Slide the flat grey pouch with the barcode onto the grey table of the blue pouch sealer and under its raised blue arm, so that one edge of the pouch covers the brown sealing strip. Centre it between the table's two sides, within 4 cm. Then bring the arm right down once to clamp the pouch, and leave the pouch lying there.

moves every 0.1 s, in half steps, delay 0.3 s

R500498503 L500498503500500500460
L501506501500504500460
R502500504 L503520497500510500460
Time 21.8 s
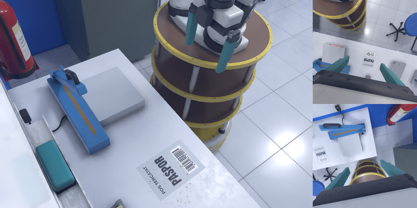C552 R472603467501600500443500582110e521544541 L540613383500600500557500418110e587545458

L506536494500518500460
L505550491500526500460
L504560490500532500462
L504566490499534501500
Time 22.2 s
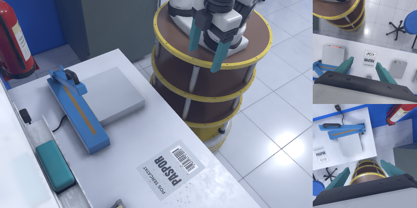C552 R472603467501600501443500582110e521544541 L540619382500600500548500413051e587545457

L505568489499534501500
L503566489500534500500
L503566489499534499500
L505566489497534500500
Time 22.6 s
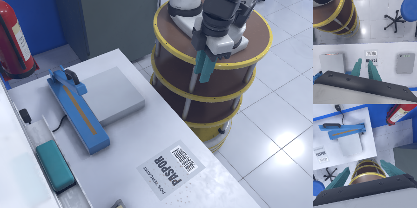C552 R472603467501600501443500582110e521544541 L541632379500600500528500404024e585547454

L507568490499534501500
L505570491500534500500
L504570490500534500500
L504570490499534501500
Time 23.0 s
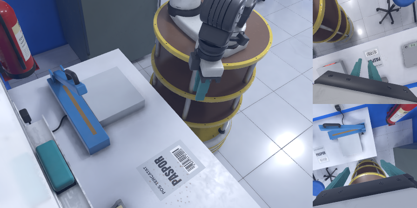C552 R472603467501600501443500582110e521544541 L541649376500600500498500400024e583549449

L505570489499534501500
L505568489500534500500
L504568487500534500500
L504568487499534501500
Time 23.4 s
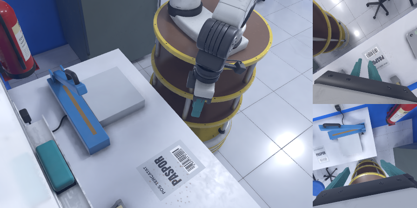C552 R472603467501600501443500582110e521544541 L542663374500600500475500403024e581553441

L505568489497534500500
L505568489497534500500
L505568489499536501500
L505568489500534500500
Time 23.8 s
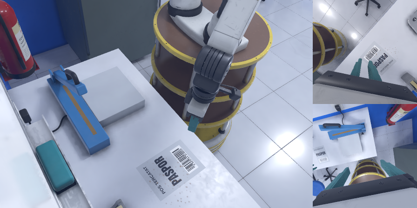C552 R472603467501600501443500582110e521544541 L543679371500600500451500413024e579558432

L505566489500532500500
L501560490499532501500
L503548491497526500500
L501532496497518500500
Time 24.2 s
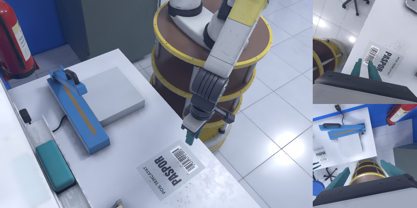C552 R472603467501600501443500582110e521544541 L544696367500600501428500431024e578566423

L499516499500510500500
L500504500
hold
hold
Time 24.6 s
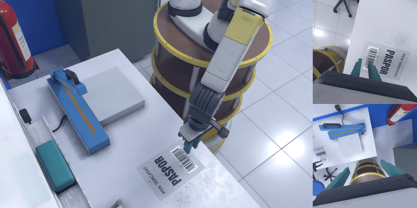C552 R472603467501600501443500582110e521544541 L544702366500600500420500440024e577571418

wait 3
L502496504
hold
hold
L500498503
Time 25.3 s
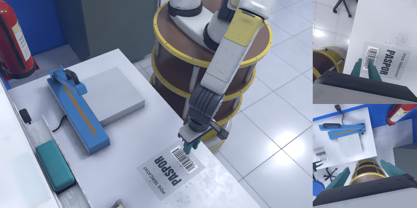C552 R472603467501600501443500582110e521544541 L544702366500600500420500440024e578571418

L500506503
L501516501
L500524500
L501526499
L500524500
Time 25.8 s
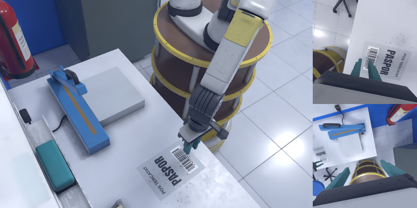C552 R472603467501600501443500582110e521544541 L544705366500600500420500440024e577572417

L501522501
L502518504
L500512503
L500508503
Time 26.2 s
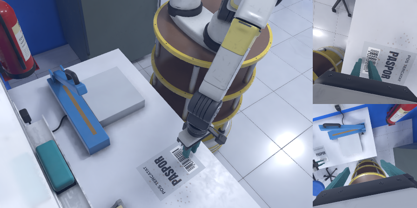C552 R472603467501600501443500582110e521544541 L544710366500600500420500440024e576575414

hold
L500502503
L500502503
hold
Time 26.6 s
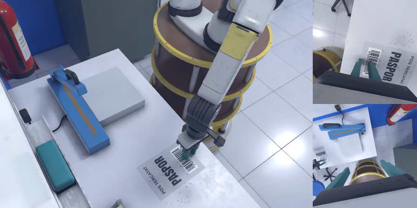C552 R473603467501600501443500582110e521544541 L544712366500600500420500440023e575577413

hold
L501502501500500500490
L501502501500500500490
L502502504500500500490
hold
L502502504500500500493
L500502503500500500493
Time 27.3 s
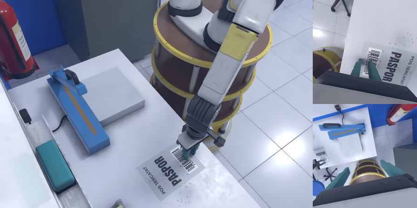C552 R472603467501600501443500582110e521544541 L544712366500600500420500440014e576577413

L500502503500500500495
hold
hold
hold
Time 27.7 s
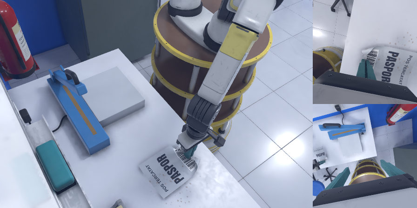C552 R472603467501600501443500582110e521544541 L544712366500600500420500440001e575577413

hold
hold
L499484499
L496468496
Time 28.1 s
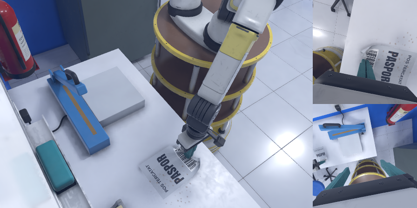C552 R472603467501600501443500582110e521544541 L544712366500600500420500440001e575577413

L490450493
L484440491
L477434486
L474436484
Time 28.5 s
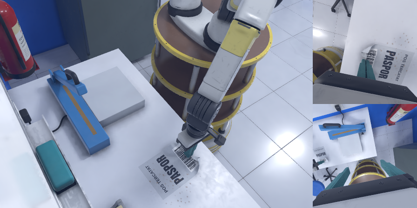C552 R472603467501600501443500582110e521544541 L543706365500600500420500440001e576574415

L470436480
L465436478
L464438477
L465440475
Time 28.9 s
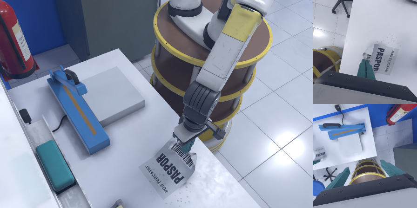C552 R472603467501600501443500582110e521544541 L536691360500600500420500440001e576570419

L464440474
L463440476
L464440477
L465438475
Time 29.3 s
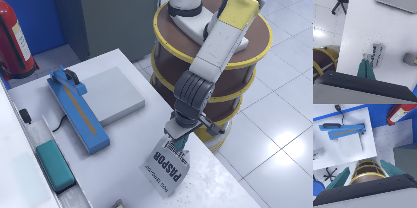C552 R472603467501600501443500582110e521544541 L528678354500600500420500440001e573570419

L466434481
L462434491
L448446514
L437462534500502500500
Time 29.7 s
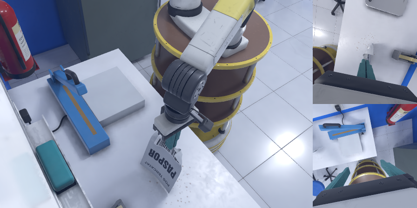C552 R472603467501600501443500582110e521544541 L520664349500600500420500440001e569572419

L431474550
L428484559500502500500
L427488563
L425490564500502500500
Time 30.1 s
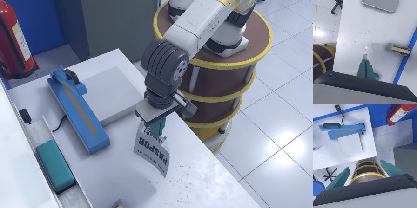C552 R472603467501600501443500582110e521544541 L506657357500600500419500441001e564571422

L428492567
L431494567500502500500
L434494570499502501500
L436496574
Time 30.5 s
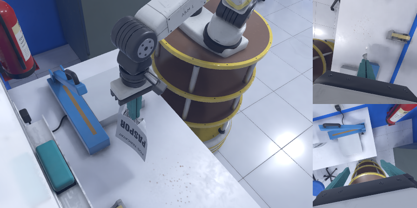C552 R472603467501600501443500582110e521544541 L492655369500600500419500442001e556569427

L437496575500502500500
L438498577
L441498577
L444500576
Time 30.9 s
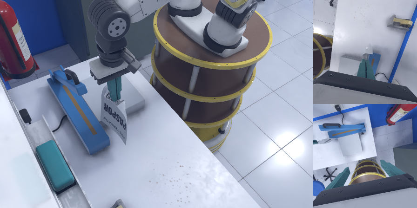C552 R472603467501600501443500582110e521544541 L477654385500600500418500443001e550568432

L444500579
R501498501 L444500579
L451500572
L458502562
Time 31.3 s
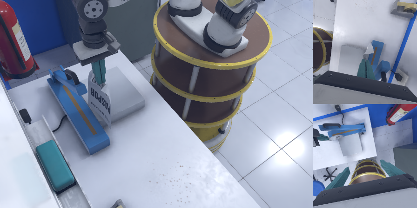C552 R472603467501600501443500582110e521544541 L463655404500600500418500443001e543568438

L469500545
L480500530
L491500516
hold
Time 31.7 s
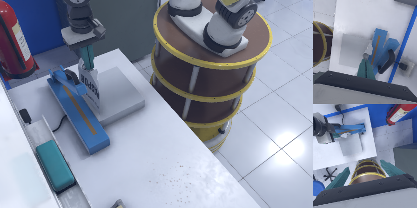C552 R472603467501600501443500582110e521544541 L455655415500600500418500443001e537569443

hold
hold
hold
hold
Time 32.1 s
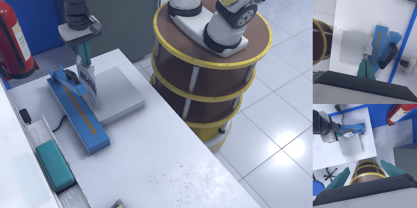C552 R472603467501600501443500582110e521544541 L454655417500600500418500443001e536569443

L503498500
hold
hold
hold
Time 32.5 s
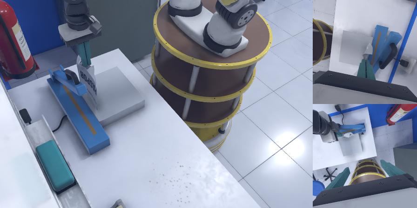C552 R472603467501600501443500582110e521544541 L454655417500600500418500443001e536569443

hold
hold
hold
hold
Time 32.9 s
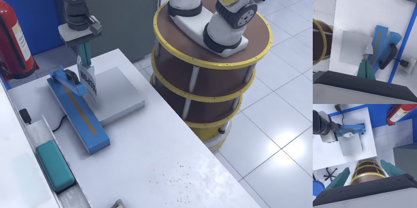C552 R472603467501600501443500582110e521544541 L454655417500600500418500443001e536569443

L517504511
L530510520
L538514527
L538516530
L539516531
L542516531
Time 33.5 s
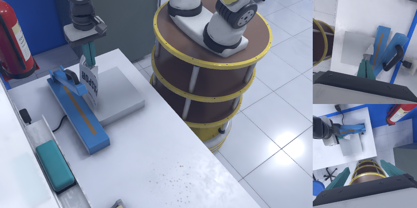C552 R472603467501600501443500582110e521544541 L460658421500600500418500443001e541565445

L543518530
L543520530
L540526530
L540532530
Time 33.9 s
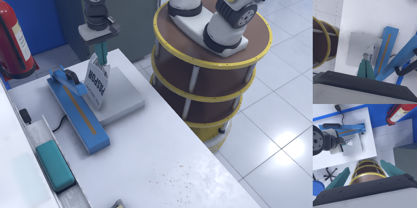C552 R472603467501600501443500582110e521544541 L468662426500600500418499443001e547560447

L540538530
L543544530
L542546529
L540548530
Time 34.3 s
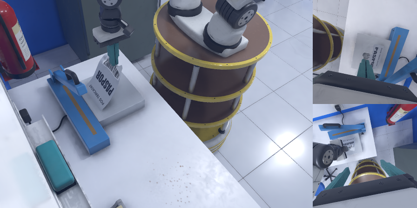C552 R472603467501600501443500582110e521544541 L478670433500600500418500443001e552557449

L539552529
L539552529
L536552526
L532552522
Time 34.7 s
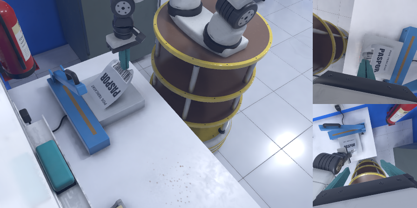C552 R472603467501600501443500582110e521544541 L485680439500600500418500443001e553556450

L525550518
L517546514
L513538510
L509528505
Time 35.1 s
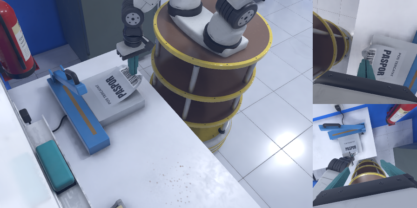C552 R472603467501600501443500582110e521544541 L492692443500600500418500443001e550557450

L506516503
hold
hold
hold
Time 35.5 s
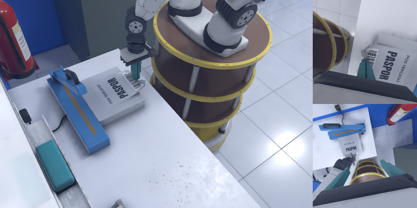C552 R472603467501600501443500582110e521544541 L494699444500600500418500443001e546559449

L494498497
L490498493
L488500492
L488500492
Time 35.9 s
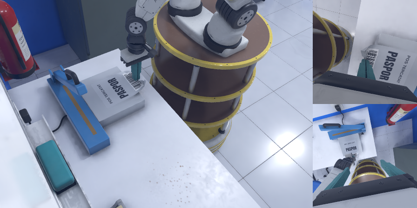C552 R472603467501600501443500582110e521544541 L493698444500600500418500443001e546560449

L488498492
L488498492
L487500493
L487500493
